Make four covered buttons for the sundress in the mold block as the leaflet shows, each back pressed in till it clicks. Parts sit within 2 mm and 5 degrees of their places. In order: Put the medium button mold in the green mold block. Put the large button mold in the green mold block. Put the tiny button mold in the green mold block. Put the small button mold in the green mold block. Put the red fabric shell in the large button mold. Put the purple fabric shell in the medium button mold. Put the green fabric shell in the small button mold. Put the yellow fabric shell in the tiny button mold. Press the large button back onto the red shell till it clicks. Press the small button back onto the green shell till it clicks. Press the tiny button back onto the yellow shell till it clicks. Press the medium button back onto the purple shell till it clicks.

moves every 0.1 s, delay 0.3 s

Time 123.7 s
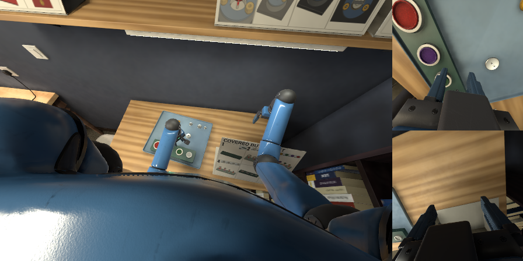C563 R599673348500600500597500475094e571637277 L469704334500600500576500565043e448651257

L497502535
L498503535
L497503536
L496504535
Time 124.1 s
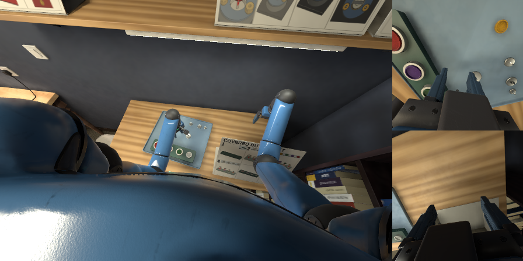C563 R599673348500600500597500475094e571637277 L467705352500600500576500565043e452650272

L496505533
L496506530
L496506527
L497507524
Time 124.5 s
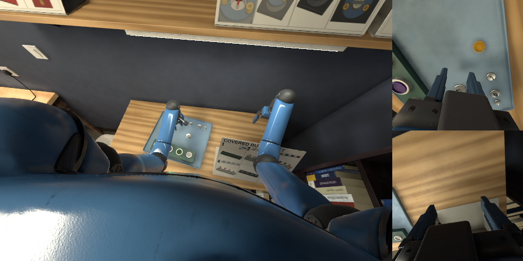C563 R599673348500600500597500475094e571637277 L466708367500600500576500565043e453647287

L498508521
L498509516
L499510511
L500506505
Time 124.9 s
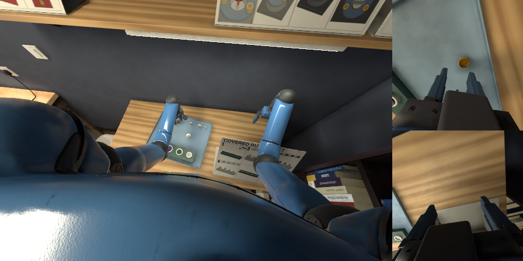C563 R599673348500600500597500475094e571637277 L465711376500600500576500565043e454643298

L500501501
hold
hold
L500503500
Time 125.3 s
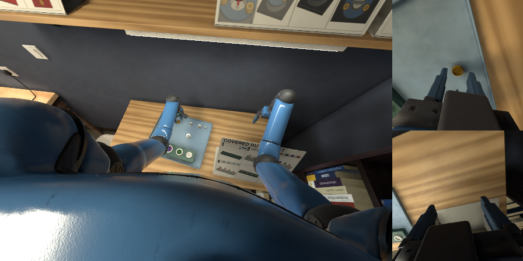C563 R599673348500600500597500475094e571637277 L465714379500600500576500565043e454641301

L500506500
L500508500
L500509500
L500509500
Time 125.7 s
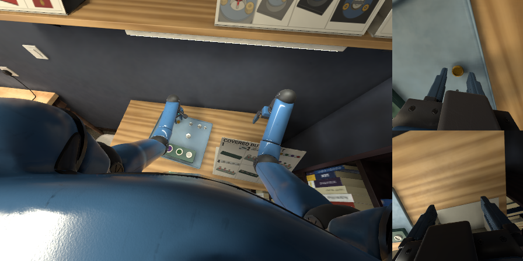C563 R599673348500600500597500475094e571637277 L465715380500600500576500565043e454641302

L500507500
hold
hold
L500500500500500500479
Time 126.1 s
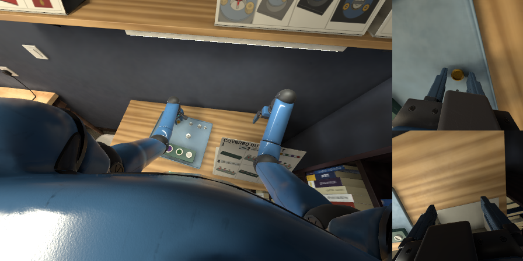C563 R599673348500600500597500475094e571637277 L465719380500600500576500565043e455640303

hold
hold
hold
hold
hold
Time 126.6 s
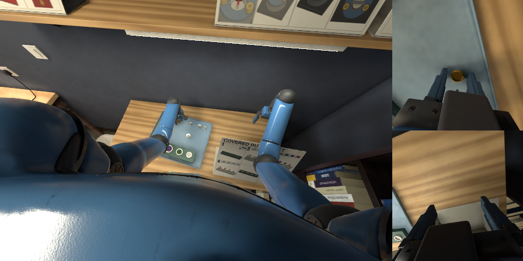C563 R599673348500600500597500475094e571637277 L465719380500600500576500565036e455640303

hold
L500499500500500500494
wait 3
L500494500
L500487500
L500481499
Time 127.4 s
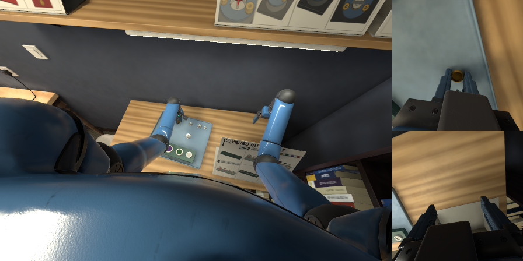C563 R599673348500600500597500475094e571637277 L465719380500600500576500565027e455640303

L501479497
L503478492
L504479486
L506483479
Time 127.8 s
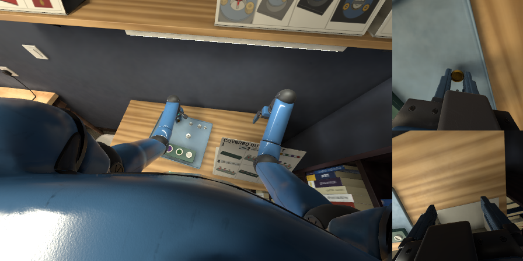C563 R599673348500600500597500475094e571637277 L465713380500600501576500565027e454641300

L508488472
L510492468
L511495467
L512498466
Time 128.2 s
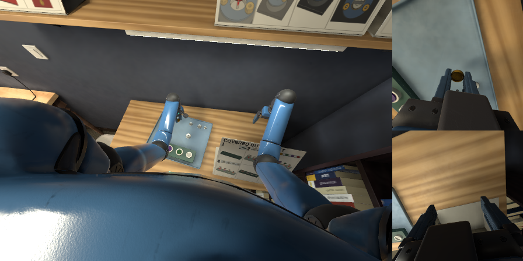C563 R599673348500600500597500475094e571637277 L467705372500600501576500565027e454645291

L513500466
L513501466
L512501465
L511501464
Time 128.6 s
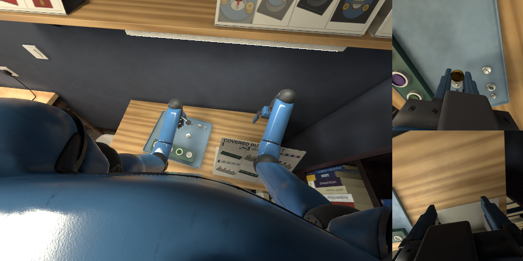C563 R599673348500600500597500475094e571637277 L472703358499600501576500565027e454649278

L512502464
L512503465
L512503466
L511504468
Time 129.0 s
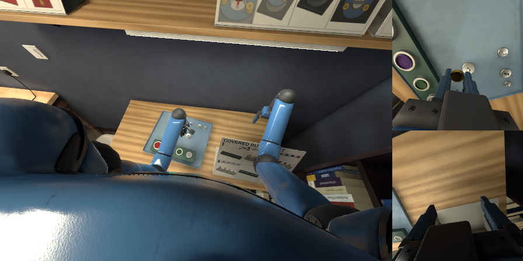C563 R599673348500600500597500475094e571637277 L477703342499600501576500565027e451651265

L509504471
L508504473
L508505474
L508505476
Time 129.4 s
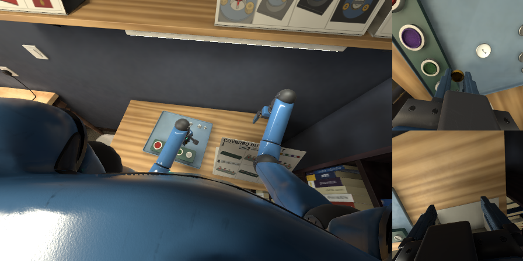C563 R599673348500600500597500475094e571637277 L482705327499600501576500565027e446651254

L507504479
L505505483
L504507488
L502507494
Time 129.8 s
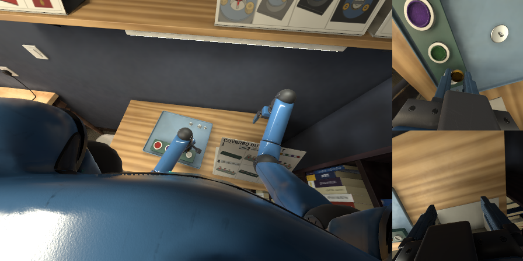C563 R599673348500600500597500475094e571637277 L486707316499600501576500565027e442650249

L501504499
L500503500
L500502500
hold
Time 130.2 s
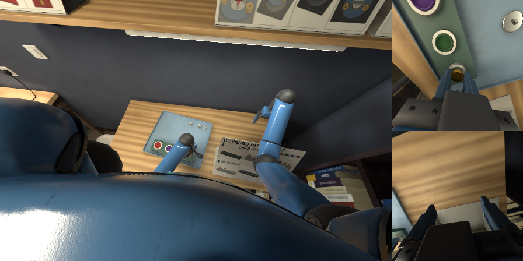C563 R599673348500600500597500475094e571637277 L487709312500600500576500565027e440650247

hold
hold
L500501499
L500502499
L500503499
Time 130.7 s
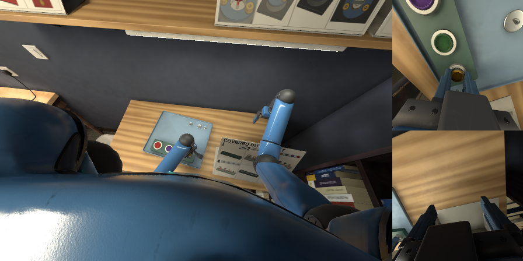C563 R599673348500600500597500475094e571637277 L487710312500600500576500565027e440650247

L500504500
L500504500
hold
hold
